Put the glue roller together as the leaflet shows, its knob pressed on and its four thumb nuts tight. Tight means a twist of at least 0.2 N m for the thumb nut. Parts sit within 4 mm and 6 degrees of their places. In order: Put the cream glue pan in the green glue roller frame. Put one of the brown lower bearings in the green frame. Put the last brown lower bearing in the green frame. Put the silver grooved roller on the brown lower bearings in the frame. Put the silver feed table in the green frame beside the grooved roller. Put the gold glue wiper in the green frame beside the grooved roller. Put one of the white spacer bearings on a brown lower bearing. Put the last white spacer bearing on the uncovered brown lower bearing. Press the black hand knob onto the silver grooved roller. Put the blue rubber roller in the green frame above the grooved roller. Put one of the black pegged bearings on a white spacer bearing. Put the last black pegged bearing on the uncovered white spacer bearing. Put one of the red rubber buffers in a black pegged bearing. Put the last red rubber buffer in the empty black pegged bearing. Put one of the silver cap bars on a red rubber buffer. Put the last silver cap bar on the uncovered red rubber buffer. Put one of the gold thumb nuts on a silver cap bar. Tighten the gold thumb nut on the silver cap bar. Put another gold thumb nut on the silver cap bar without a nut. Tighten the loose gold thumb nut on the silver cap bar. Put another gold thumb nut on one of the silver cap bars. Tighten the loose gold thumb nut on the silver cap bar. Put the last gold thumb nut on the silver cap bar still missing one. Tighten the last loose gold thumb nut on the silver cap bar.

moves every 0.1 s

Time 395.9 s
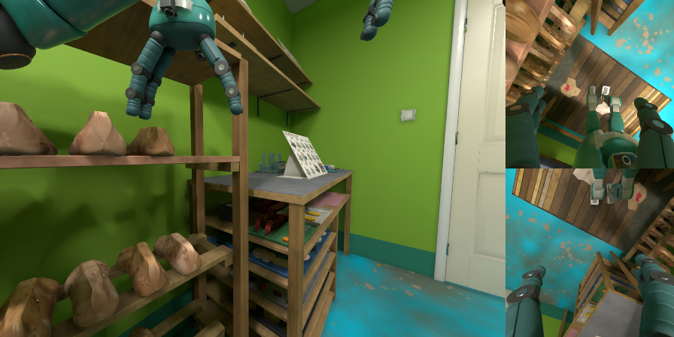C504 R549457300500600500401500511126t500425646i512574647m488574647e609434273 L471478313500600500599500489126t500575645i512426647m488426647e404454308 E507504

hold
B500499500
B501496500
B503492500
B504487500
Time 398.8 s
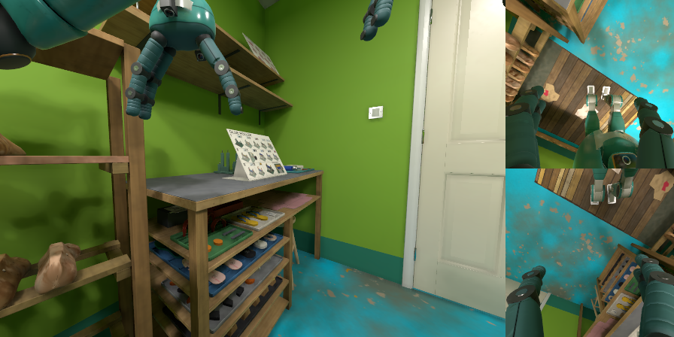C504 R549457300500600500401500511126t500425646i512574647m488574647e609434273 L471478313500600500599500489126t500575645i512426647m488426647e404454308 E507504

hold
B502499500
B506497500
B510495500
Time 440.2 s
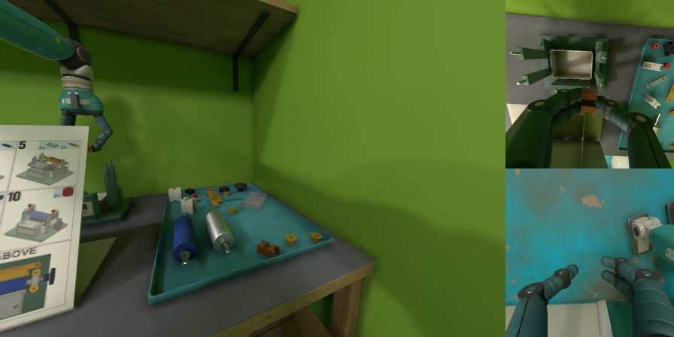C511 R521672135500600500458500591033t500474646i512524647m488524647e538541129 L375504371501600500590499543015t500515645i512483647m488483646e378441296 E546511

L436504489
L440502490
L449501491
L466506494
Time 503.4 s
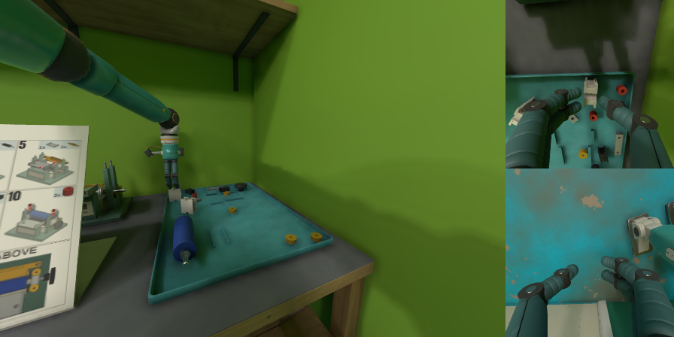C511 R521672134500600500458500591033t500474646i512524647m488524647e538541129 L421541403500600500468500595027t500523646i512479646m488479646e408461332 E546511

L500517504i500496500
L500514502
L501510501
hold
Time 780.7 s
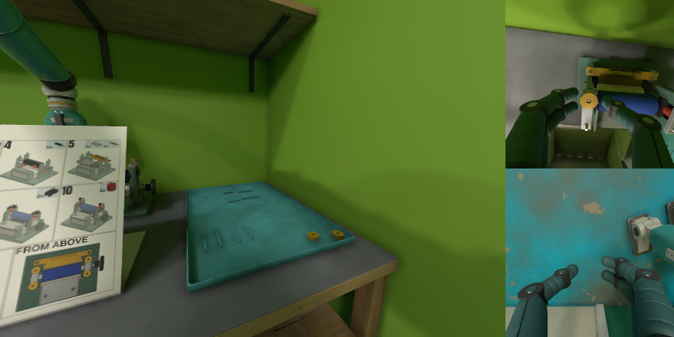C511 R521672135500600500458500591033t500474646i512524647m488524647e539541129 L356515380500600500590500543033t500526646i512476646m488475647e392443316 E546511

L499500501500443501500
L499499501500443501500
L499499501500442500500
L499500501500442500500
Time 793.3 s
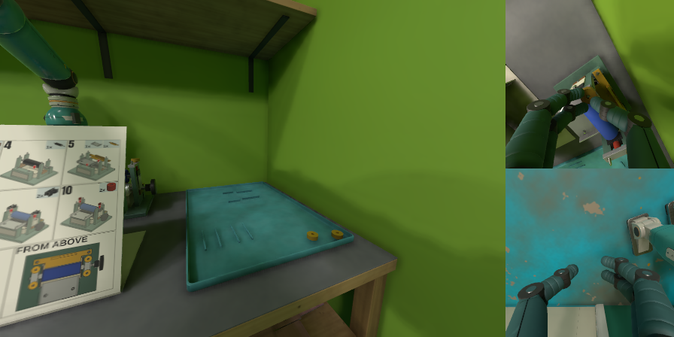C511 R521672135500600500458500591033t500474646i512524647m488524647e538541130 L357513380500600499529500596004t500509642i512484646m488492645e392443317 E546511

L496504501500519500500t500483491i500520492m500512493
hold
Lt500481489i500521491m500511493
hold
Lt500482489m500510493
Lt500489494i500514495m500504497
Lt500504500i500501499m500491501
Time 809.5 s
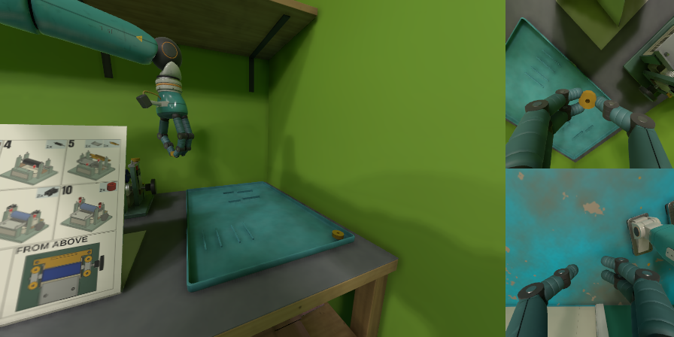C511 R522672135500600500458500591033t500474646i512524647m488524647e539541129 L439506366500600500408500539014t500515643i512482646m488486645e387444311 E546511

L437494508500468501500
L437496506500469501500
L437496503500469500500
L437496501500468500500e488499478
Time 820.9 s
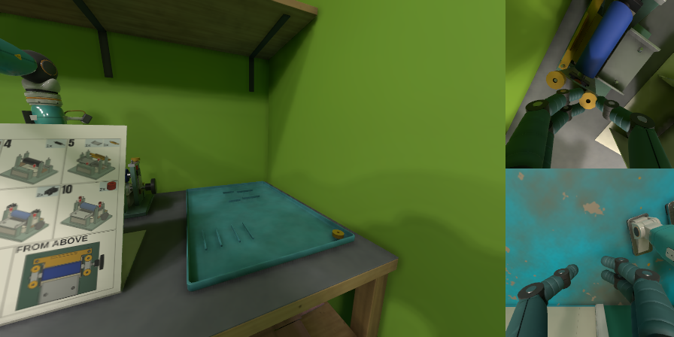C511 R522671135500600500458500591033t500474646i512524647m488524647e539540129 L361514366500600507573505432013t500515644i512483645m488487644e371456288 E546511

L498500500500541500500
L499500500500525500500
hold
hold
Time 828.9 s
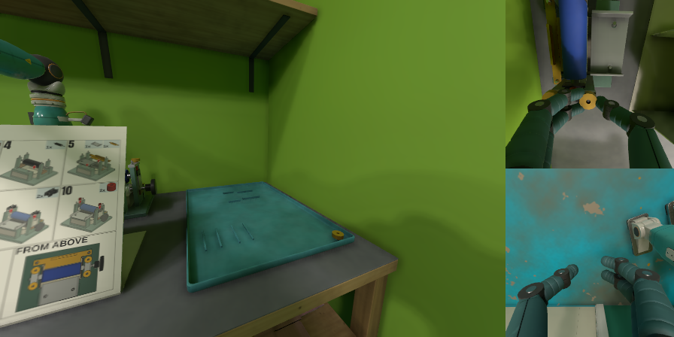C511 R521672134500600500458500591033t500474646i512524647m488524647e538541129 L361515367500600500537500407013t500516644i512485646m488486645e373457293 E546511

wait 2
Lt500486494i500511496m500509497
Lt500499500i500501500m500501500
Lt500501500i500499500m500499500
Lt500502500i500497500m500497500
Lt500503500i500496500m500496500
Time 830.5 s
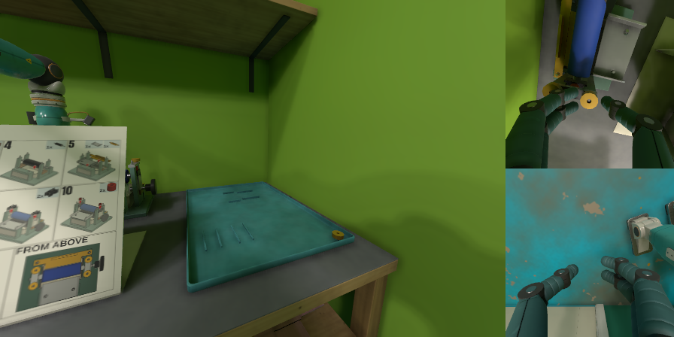C511 R521672135500600500458500591033t500474646i512524647m488524647e538541129 L361515367500600500563500422032t500525645i512476646m488476646e373456293 E546511

L501500501500445500500e501498501
L501500502500443500500
L501500502500443500500e502496502
L500500501500443500500
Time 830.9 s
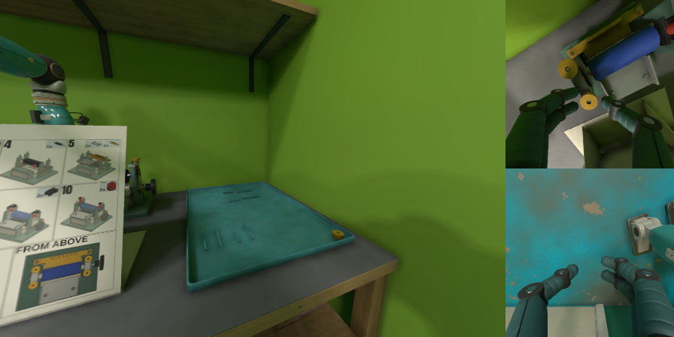C511 R521671135500600500458500591033t500474646i512524647m488524647e539540129 L362514367500600500600500495032t500525645i512476646m488476646e373454293 E546511

L500500500500443500500e500498500
L499500500500442500500
L499500500500442500500
L500500500500443500500e501497501
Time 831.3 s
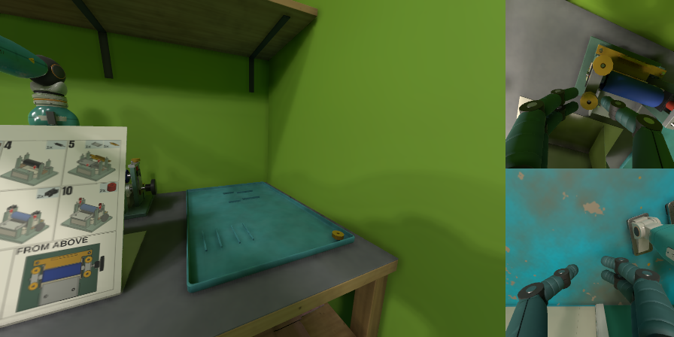C511 R521672134500600500458500591033t500474646i512524647m488524647e538541129 L361515367500600500569500572032t500525645i512476646m488476646e374452294 E546511

L500500501500443500500
L499500501500443500500e502497501
L498500500500443500500
L499500500501443500500e500498500
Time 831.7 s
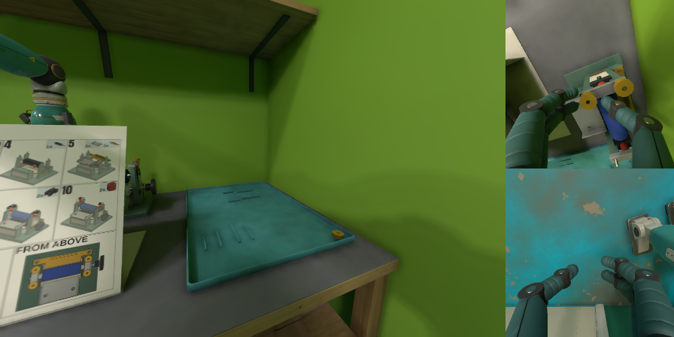C511 R521672134500600500458500591033t500474646i512524647m488524647e539541129 L361514368500600500501500600032t500525645i512476646m488476646e375451294 E546511

L499500500501443500500
L499500499500443500500
L499500499500442499500e501496501
L499499500500442499500
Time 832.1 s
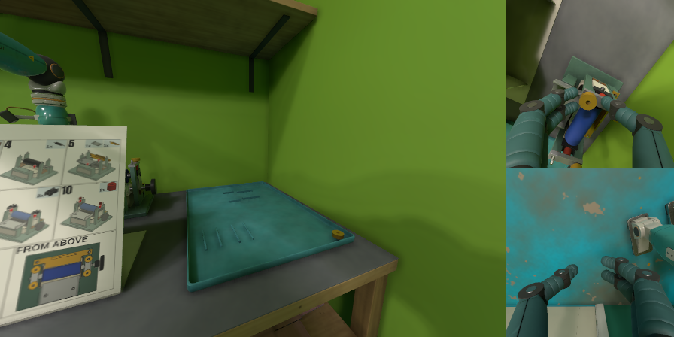C511 R521672135500600500458500591033t500474646i512524647m488524647e539540129 L361514368500600500418500558032t500525645i512476646m488476646e375449294 E546511

L499500499500443500500
L500500499500443500500e501495500
L501500499500443500500
L500499499500443500500e501496501
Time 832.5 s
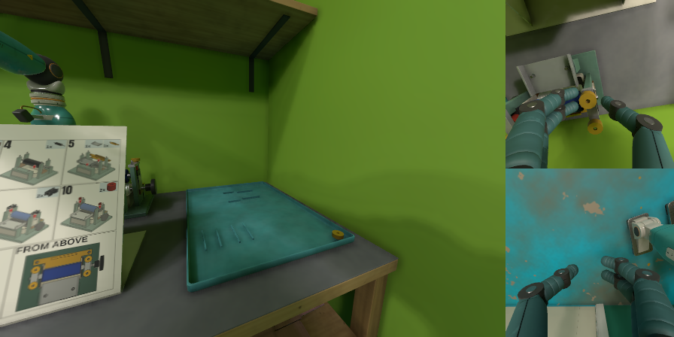C511 R522672135500600500458500591033t500474646i512524647m488524647e539541129 L360514367500600500403500475032t500525645i512476646m488476646e376446294 E546511

L500500500500443500500
L501500499500443499500
L501500498500446499500e502495499
L501500499500454500500
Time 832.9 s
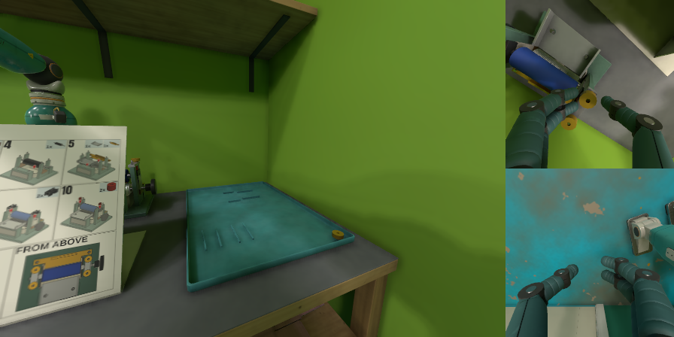C511 R521672135500600500458500591033t500474646i512524647m488524647e539540129 L361514367500600500454500411032t500525645i512476646m488476646e377444295 E546511

L501500500500467500500
L501500500500485500500
hold
L500500500500500500500
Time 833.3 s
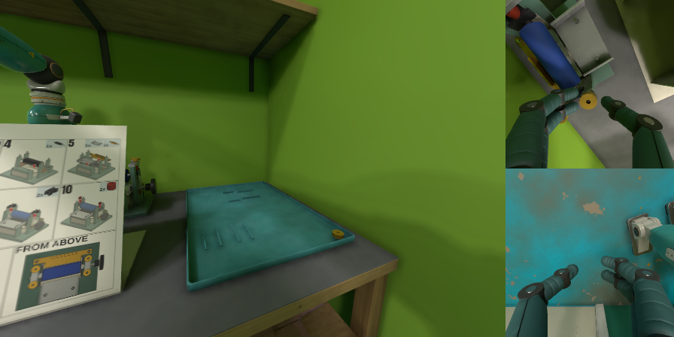C511 R521671135500600500458500591033t500474646i512524647m488524647e539540129 L361514367500600500482500402032t500525645i512476646m488476646e377442295 E546511

hold
L499500500t500493500i500508500m500508500
Lt500490500i500511500m500512500
L499500500t500492500i500507500m500507500
Lt500495498i500504498m500504498
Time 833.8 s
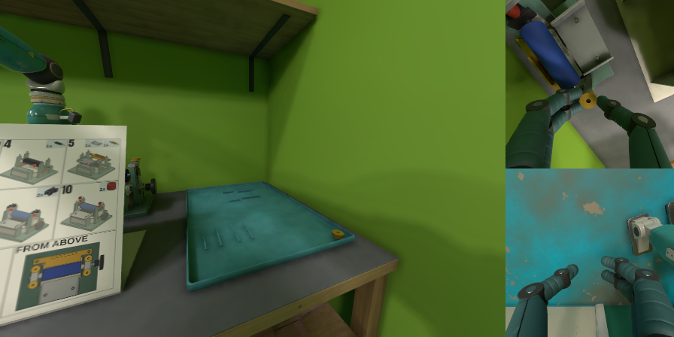C511 R521671135500600500458500591033t500474646i512524647m488524647e539540129 L361514367500600500481500402018t500518645i512482647m488484647e377442295 E546511

Lt500487494i500511495m500509495
Lt500478489i500518492m500516493
Lt500478489i500519492m500516493
Lt500477489i500521492m500518493
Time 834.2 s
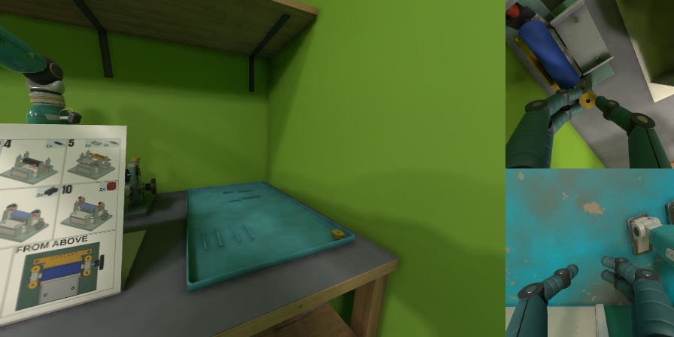C511 R521671135500600500458500591033t500474646i512524647m488524647e539540129 L361514367500600500481500402015t500516644i512482646m488485645e377442295 E546511

L500499500500507500500t500477488i500522491
L499499500500521500500t500476488m500518493e497504499
L499499500500536500500t500476487i500522491m500518492
L499499500500548500500t500475487i500523491m500519492
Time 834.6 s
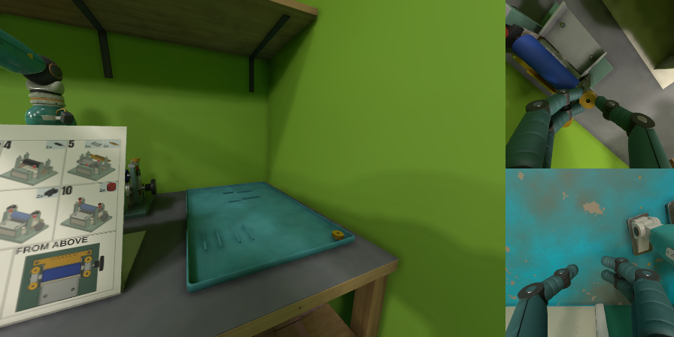C511 R522672135500600500458500591033t500474646i512524647m488524647e539541129 L361515367500600500453500412014t500515644i512483646m488486645e376444294 E546511

L499499500500555501500i500523490e498507499
L499499501500557501500
L499499501500557500500e498507500
L499499501500557500500
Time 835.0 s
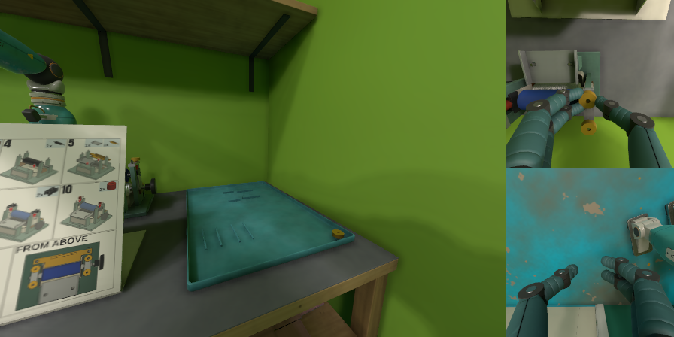C511 R521671135500600500458500591033t500474646i512524647m488524647e539540129 L360514367500600500403500476014t500515644i512483646m488486646e376446294 E546511

L499499501500557500500e498506500
L499499500500558501500
L499499500500557501500e498506500
L499499501500557501500
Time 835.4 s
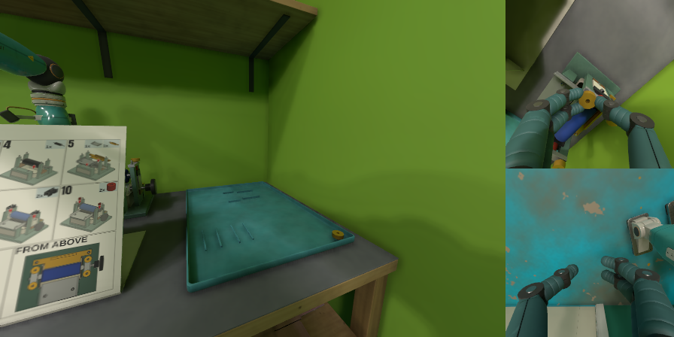C511 R521672134500600500458500591033t500474646i512524647m488524647e539541129 L361515368500600500419500558014t500515644i512483646m488485646e375449294 E546511

L499499500500557500500
L499499500500557501500e498505499
L499499500500558501500
L499499499501557500500
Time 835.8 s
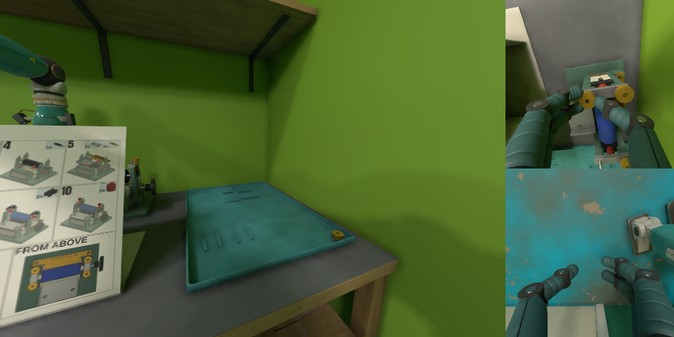C511 R521672134500600500458500591033t500474646i512524647m488524647e538541129 L361515368500600500480500598014t500515644i512483646m488485646e374451295 E546511

L499499499501557500500e498505498
L499499499500557501500
L498499500500557501500e499505499
L498499500501557500500
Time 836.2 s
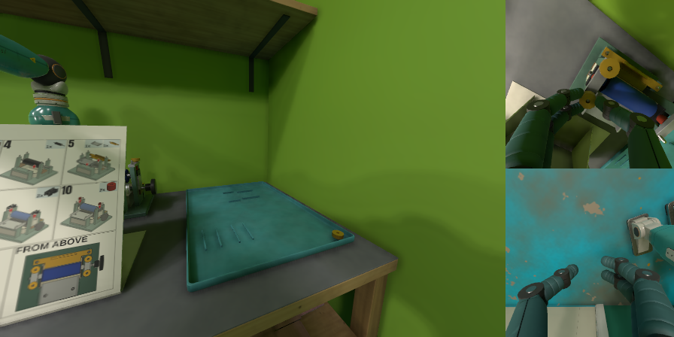C511 R521672135500600500458500591033t500474646i512524647m488524647e539541129 L362515368500600500569500572014t500515644i512484646m488485646e374453294 E546511

L497499500501558500500
L497499499500558500500e499504499
L497499500500557500500
L497499500501557500500e498506498
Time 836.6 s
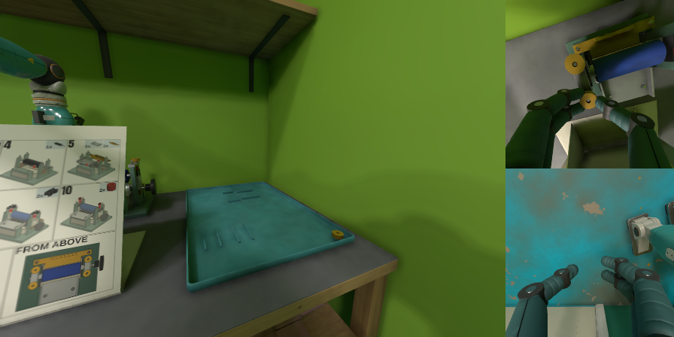C511 R521672135500600500458500591033t500474646i512524647m488524647e538541129 L362515367501600500600499494014t500516644i512484646m488486646e373454294 E546511

L498499500501557501500
L498500500500557501500
L498500500500554500500e500503500
L498500501500547500500
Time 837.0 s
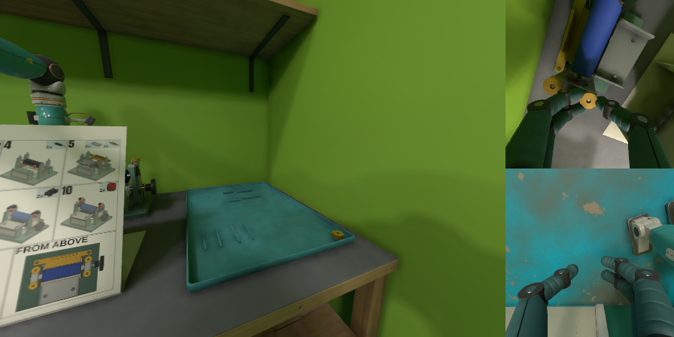C511 R521672135500600500458500591033t500474646i512524647m488524647e538541129 L361515367500600500563500422013t500516644i512485646m488487646e373456293 E546511

L498500501500533500500
L499500501500515500500
hold
hold
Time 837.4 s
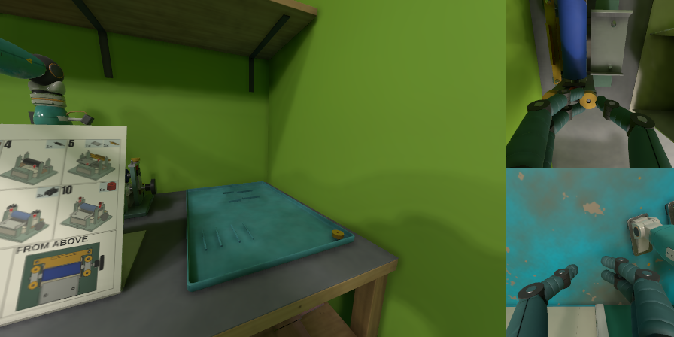C511 R521672135500600500458500591033t500474646i512524647m488524647e539540129 L361515367500600500537500407014t500516644i512484646m488487646e373456293 E546511

Lt500480490i500516494m500514494
Lt500493497i500506498m500505498
Lt500501500i500499500m500499500
Lt500502500i500498500m500498500
L499500500t500502500i500497500m500497500
Lt500503500i500496500m500496500
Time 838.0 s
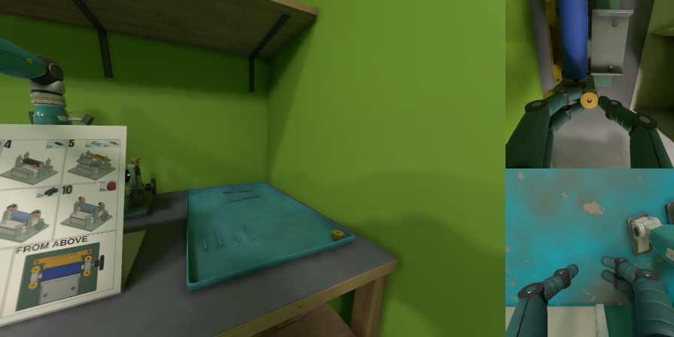C511 R521671135500600500458500591033t500474646i512524647m488524647e539540129 L361515367500600500537500407020t500520645i512481646m488484646e373456293 E546511

Lt500506500i500494500m500492500
hold
Lt500503501m500495501
Lm500497501
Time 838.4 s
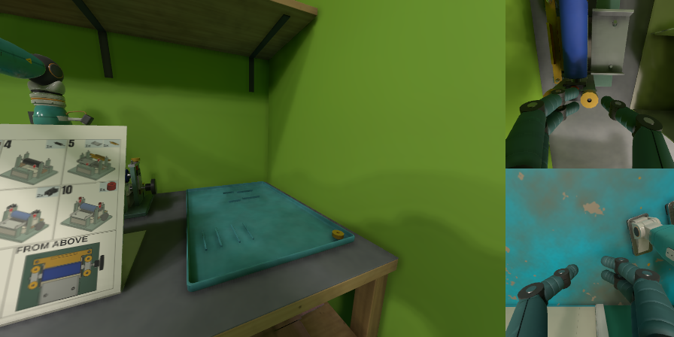C511 R521671135500600500458500591033t500474646i512524647m488524647e539540129 L361515367500600500537500407032t500525645i512476646m488477646e373456293 E546511

L500500500500498500500
L500500500500486500500
L500500500500471500500e500500499
L501499500500457500500
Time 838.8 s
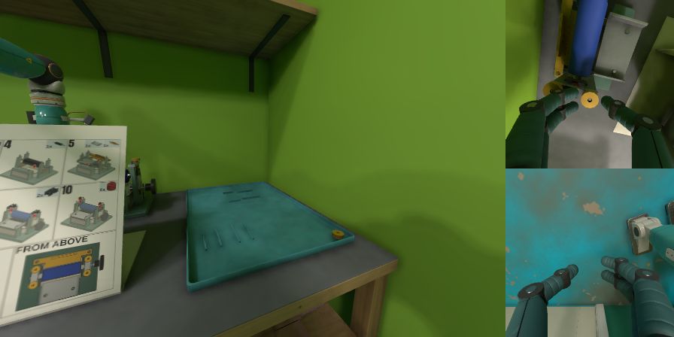C511 R521671135500600500458500591033t500474646i512524647m488524647e539540129 L361515367500600500563500422032t500525646i512476646m488476647e373455293 E546511

L501499501500448500500e500499500
L501500501500444500500
L501500501500443500500e501498501
L501500501500443500500
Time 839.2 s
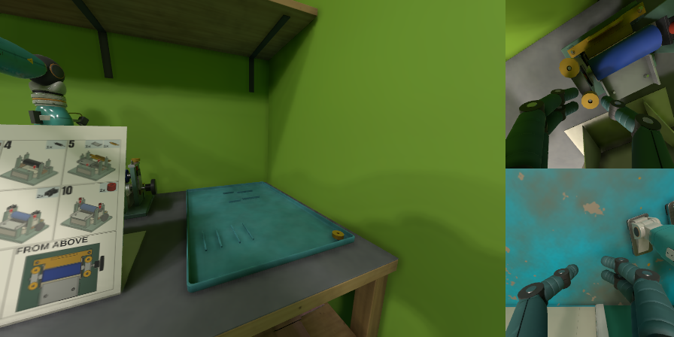C511 R521672134500600500458500591033t500474646i512524647m488524647e539541129 L361515367500600500599500484032t500525646i512476646m488476647e373455293 E546511

L501499501501443500500
L500499501500442500500e501497500
L500500501500443500500
L499501501500443500500e501498501
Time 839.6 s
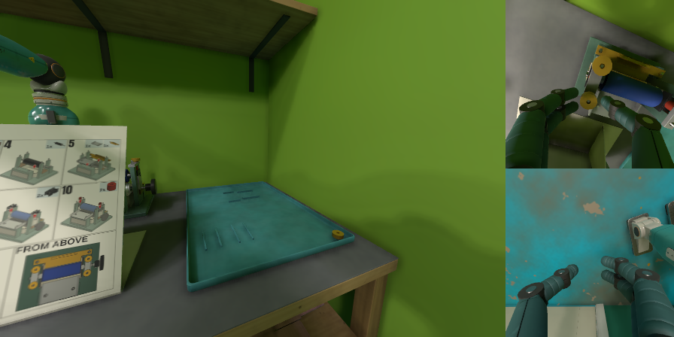C511 R521672135500600500458500591033t500474646i512524647m488524647e539540129 L361514368500600500569500572032t500525646i512476646m488476647e374453294 E546511

L499501500500442500500
L499500500500443500500
L499499500500443500500e501497500
L499499500500443500500
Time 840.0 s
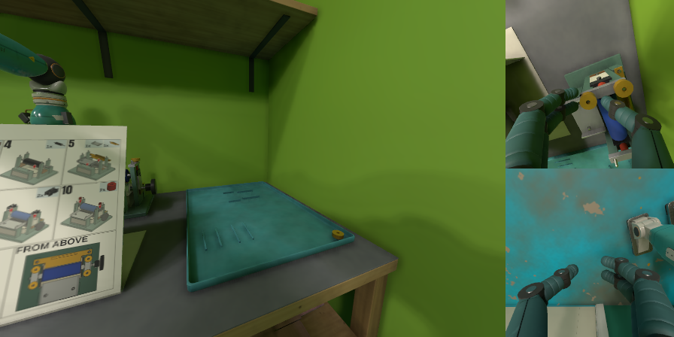C511 R521672135500600500458500591033t500474646i512524647m488524647e539540129 L361514368500600500501500600032t500525646i512476646m488476647e374451294 E546511

L499500500500443499500
L499500499500442500500e501496500
L499500499500442500500
L500500499500443500500e500497499
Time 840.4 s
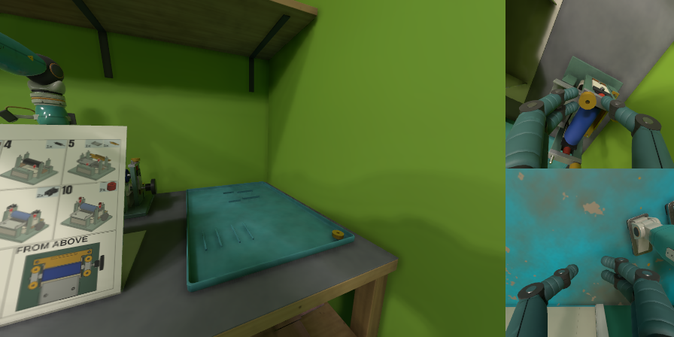C511 R521672135500600500458500591033t500474646i512524647m488524647e539540129 L360514367500600500418500557032t500525646i512476646m488476647e375449294 E546511

L500500499500443500500
L500501499500443500500
L500501500500443500500e502495501
L500500500500443500500
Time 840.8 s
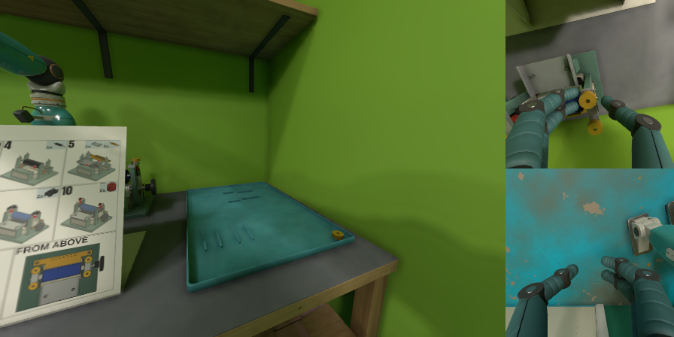C511 R521672134500600500458500591033t500474646i512524647m488524647e538541129 L361515367500600500403500476032t500525646i512476646m488476647e375447294 E546511

L499500499500442500500e502496500
L500500499500442500500
L501500500501444500500
L502500500501450500500e501495500
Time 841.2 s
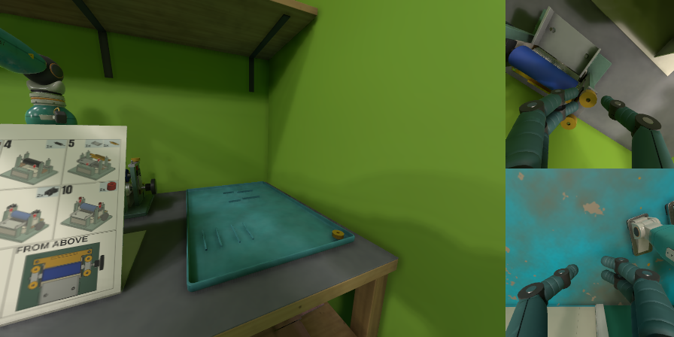C511 R521671135500600500458500591033t500474646i512524647m488524647e539540129 L360514367499600500454500411032t500525646i512476646m488476647e377444295 E546511

L501500499500459499500
L501500499500476499500
L500500500500492500500
hold
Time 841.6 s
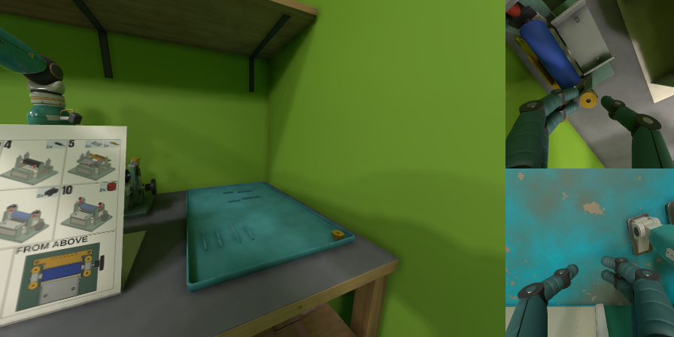C511 R521672135500600500458500591033t500474646i512524647m488524647e539541129 L361514367500600500482500402032t500525646i512476646m488476647e377443295 E546511

hold
Lt500495500i500503500m500504500
L500501499t500488500i500511500m500512500
Lt500492500i500511500m500511500
L500500500500502500500t500492497i500506499m500506498
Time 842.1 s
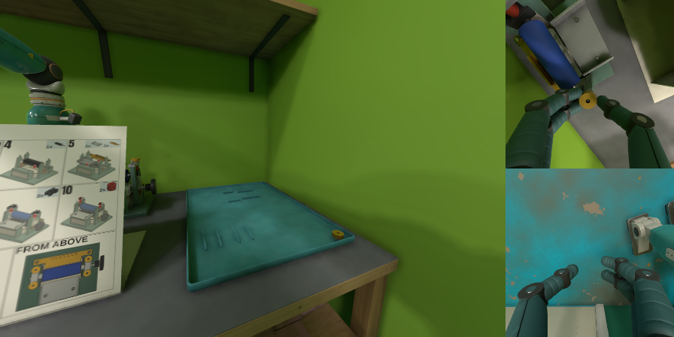C511 R521672135500600500458500591033t500474646i512524647m488524647e539541129 L361515367500600500482500402018t500518646i512482647m488483647e377443295 E546511

L500500500500514500500t500482491i500513494m500512494
L499500500500529500500t500473486i500520491m500519491e498505499
L499500500500543500500t500474486i500521491m500519492
L499500500500552500500t500474486i500522491m500519492e497507499
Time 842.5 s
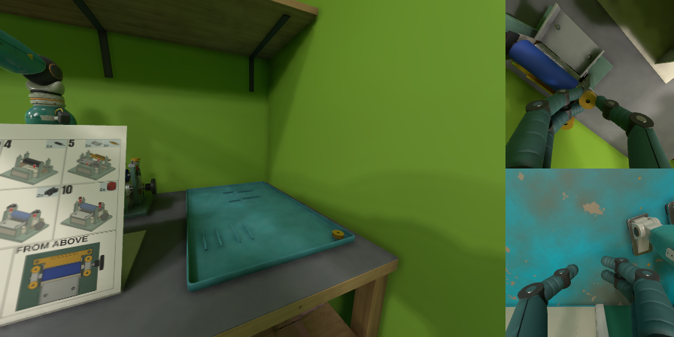C511 R521671134500600500458500591033t500474646i512524647m488524647e539540129 L361515367500600500445500416015t500515645i512482646m488485646e376444294 E546511

L499499500500556501500i500522490m500519491
L499499500500558501500t500474486e498506500
L499499500500558501500i500523490
L500499500500557500500e498506500
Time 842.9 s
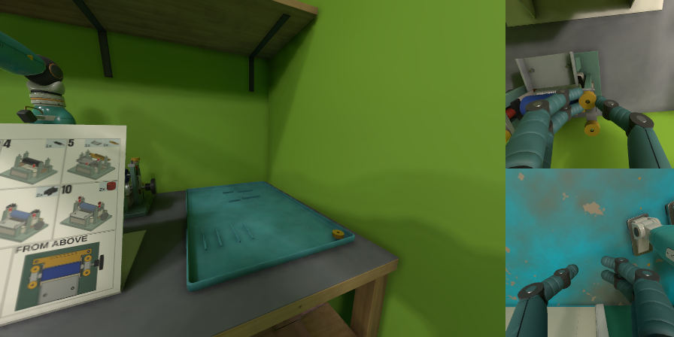C511 R521671134500600500458500591033t500474646i512524647m488524647e539540129 L360515367500600500403500476014t500515644i512483646m488485646e376447294 E546511

L500499500500557500500
L500499500500557501500e498506500
L500499500500557501500
L500499500500557501500
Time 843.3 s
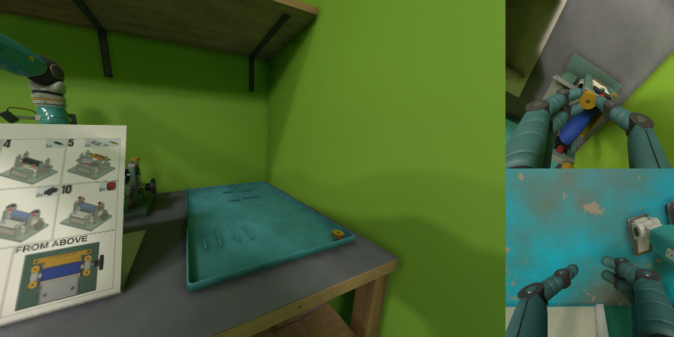C511 R521671134500600500458500591033t500474646i512524647m488524647e539540129 L361515368500600501425500566014t500515644i512483646m488485645e375449294 E546511

L500499499500557501500e498505499
L500499499500558500500
L499498499500557500500e498505499
L499498499500557501500
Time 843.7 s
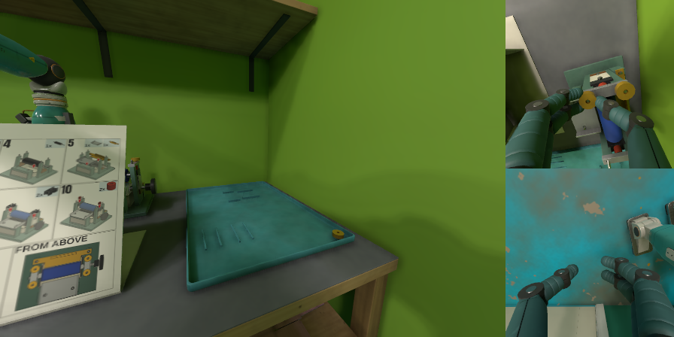C511 R522671134500600500458500591033t500474646i512524647m488524647e539540129 L361515368500600500501500600014t500515644i512483646m488485645e374451294 E546511

L499498499500557501500e498505498
L499498499500557500500
L498498499500557500500
L498498499501557500500e498504498
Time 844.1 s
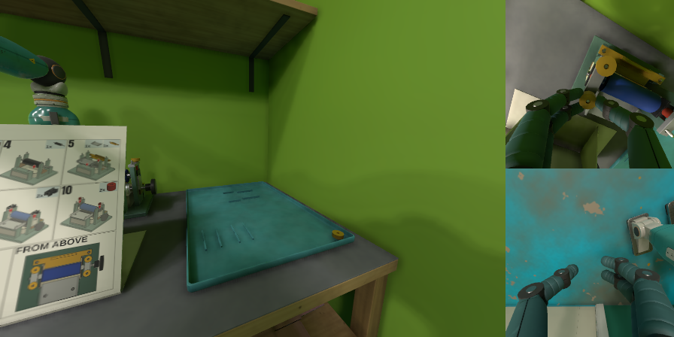C511 R521672134500600500458500591033t500474646i512524647m488524647e539541129 L362515367500600500577500564014t500515644i512483646m488485645e374453294 E546511

L498498499501558500500
L498498499501558500500e498505498
L498498500500557501500
L498498500500557501500e499504500
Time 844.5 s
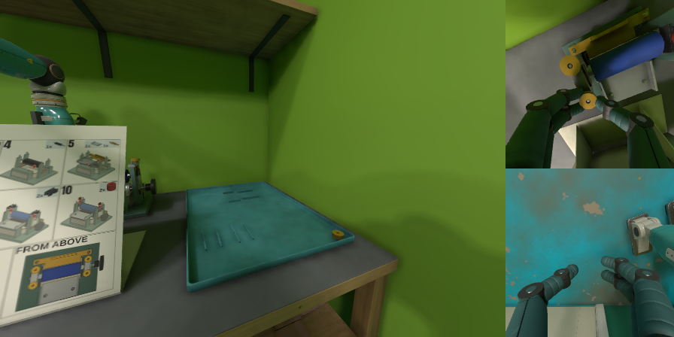C511 R521672134500600500458500591033t500474646i512524647m488524647e539540129 L362515367500600500599500483014t500515644i512483646m488486645e373455293 E546511

L498498500500557500500
L498499500500556500500
L498499500501550500500e499504500
L498499501501541500500
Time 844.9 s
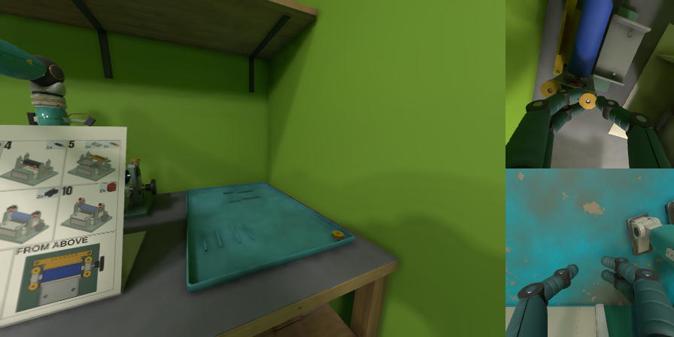C511 R521672134500600500458500591033t500474646i512524647m488524647e538541130 L361515367500600500556500417014t500515644i512483646m488486645e372456293 E546511

L499499501500524500500
hold
Lm500518493
L499499501500500500500
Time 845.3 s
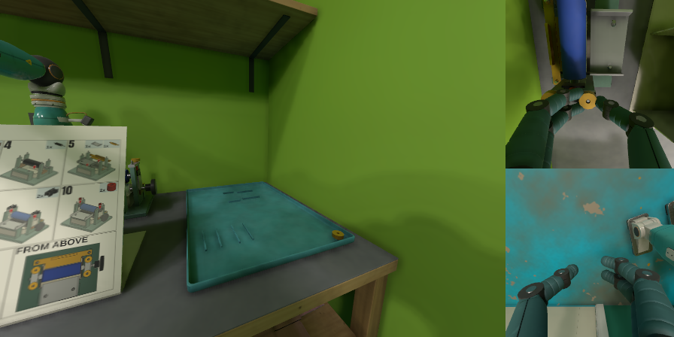C511 R521672135500600500458500591033t500474646i512524647m488524647e539541129 L361515367500600500537500407014t500515644i512483646m488486645e373457293 E546511

hold
hold
Lt500480490i500518492m500514494
Lt500493497i500506498m500505498
